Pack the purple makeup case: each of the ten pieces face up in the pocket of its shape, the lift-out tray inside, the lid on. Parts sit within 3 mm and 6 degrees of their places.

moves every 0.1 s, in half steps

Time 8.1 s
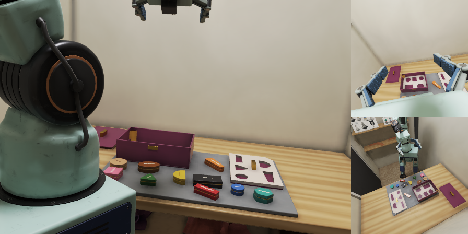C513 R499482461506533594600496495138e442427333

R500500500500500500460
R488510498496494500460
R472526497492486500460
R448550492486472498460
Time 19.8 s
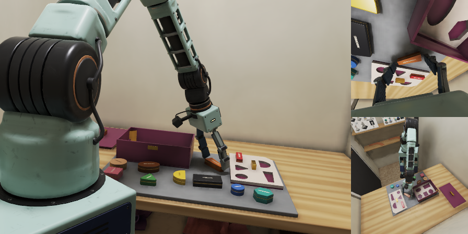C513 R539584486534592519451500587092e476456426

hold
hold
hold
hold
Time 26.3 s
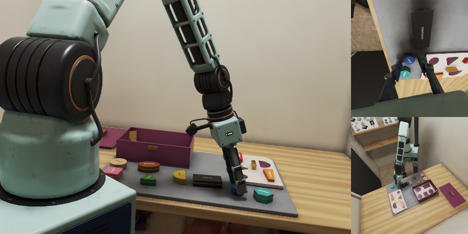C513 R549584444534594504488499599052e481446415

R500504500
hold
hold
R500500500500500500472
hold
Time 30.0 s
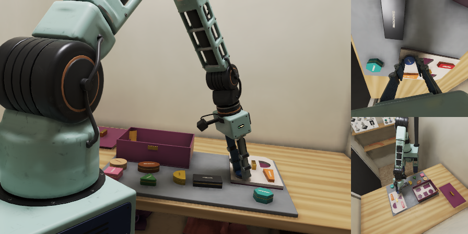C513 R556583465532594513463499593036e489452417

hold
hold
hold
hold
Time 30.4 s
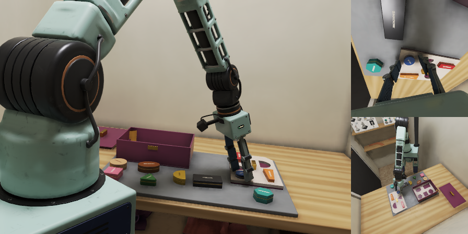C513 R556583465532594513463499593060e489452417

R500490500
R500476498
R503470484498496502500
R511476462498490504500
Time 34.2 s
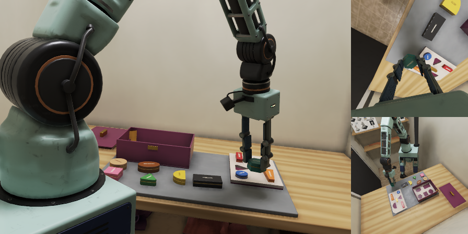C513 R557564444517598514437500577042e499438390

R446458572498492500500
R442476580500492500500
R441490582500492502500
R439498584500490502500
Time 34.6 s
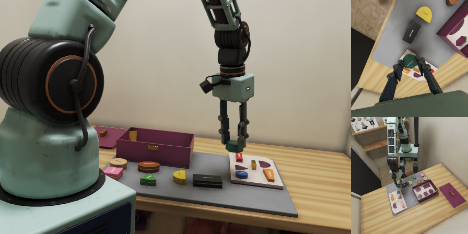C513 R545559461515598514432500573042e492437396

R439502584502490500500
R439500582502492500500
R439500582502492500500
R441500584502490500500
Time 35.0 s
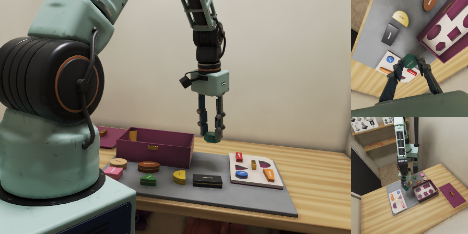C513 R531559479514598515427500569042e488440404

R439502584500490500500
R439502584500492500500
R439504582502494500500
R440508580502494500500
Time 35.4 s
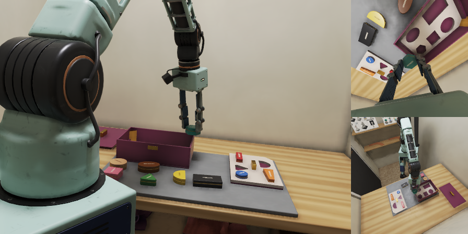C513 R519560496513598516424500565042e483447414

R446516574502494500500
R460536555502496500500
R481560525
R496564506
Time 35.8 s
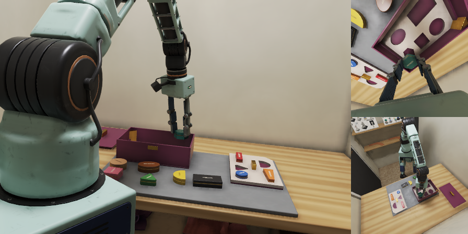C513 R511569507513598516422500563042e480455423

R500554500
R500534498
hold
hold
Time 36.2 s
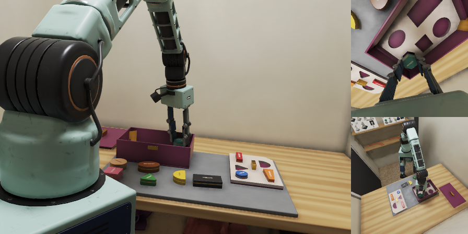C513 R511575507513598517422500562042e481458426

hold
hold
R500508500
R500516500
R500520502
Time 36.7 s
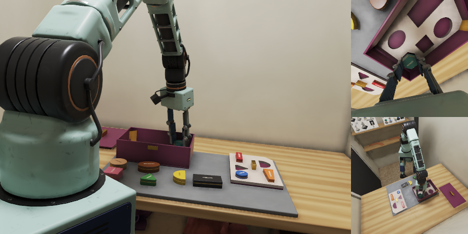C513 R511578507513598517422500562042e481459426

R500516502
R500512500
R500510498
R500510498500498500500
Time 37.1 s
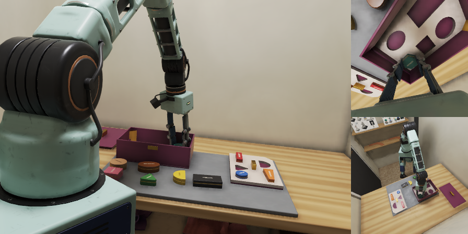C513 R511580507513598517422500562042e481460427

R500510500
R500510500
R500510500
hold
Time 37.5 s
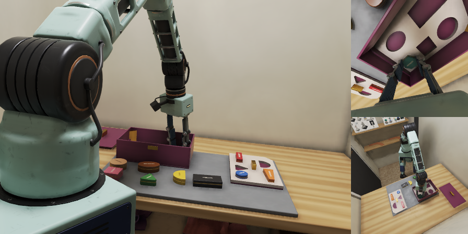C513 R511582507513598517421500562042e482462428

hold
R500502500500500500514
R500502500500500500505
hold
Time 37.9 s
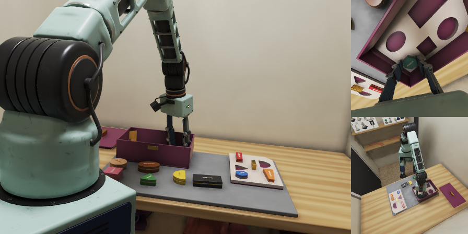C513 R511583507513598517421500562047e482462428

hold
R500496500
R500482500
R498464498
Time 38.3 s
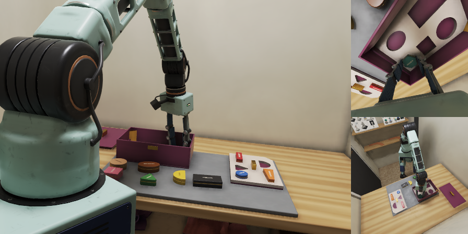C513 R511580507513598517421500562047e482461428

R484444489502500498500
R467434475
R447440460502500498500
R432454448504500496500
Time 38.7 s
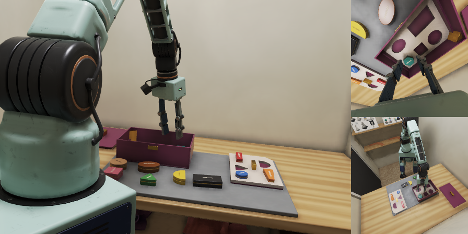C513 R502567501515597519421500562047e476450420

R426474442504500496500
R420488438504500496500
R420496438504500496500
R416500439504502496500
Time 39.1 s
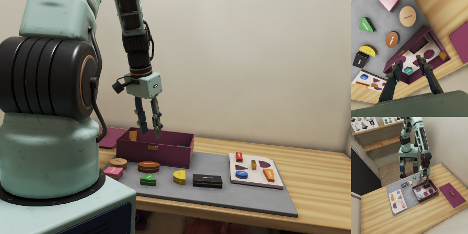C513 R484564487518595524421499562047e464439409

R420508438504502496500
R422518438504500496500
R430532446
R441542456502500498500
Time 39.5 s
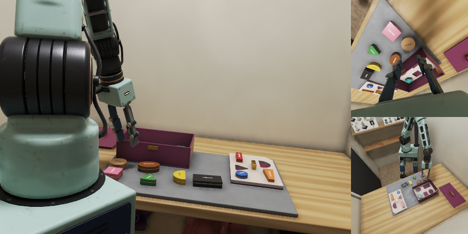C513 R468570475520594527422499562047e451435402

R461544471
R482536485500500498500
R494520494
R498506498
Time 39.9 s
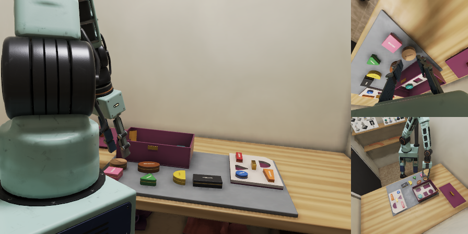C513 R464576472522594527422500562047e443438404

hold
hold
R500502502500500500521
R500504502
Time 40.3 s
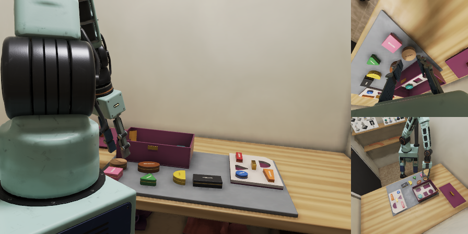C513 R464576472521594527422500562051e443438404

R500512500
R500518500
R500524500
R500526500
